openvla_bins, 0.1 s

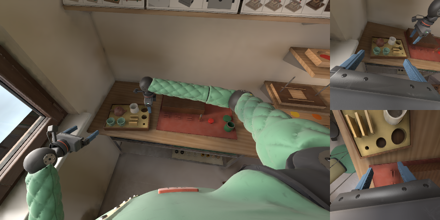R -102 -21 921, 0 60 80, 2 -80 60, 69. L -395 103 655, 19 -36 91, 98 18 -13, 110. Base. Head -13 52. Camera 868, 0 -61 -79

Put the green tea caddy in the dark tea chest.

145 130 126 128 128 128 160 128 128 128 128 128 128 255 128 128 128 128 128
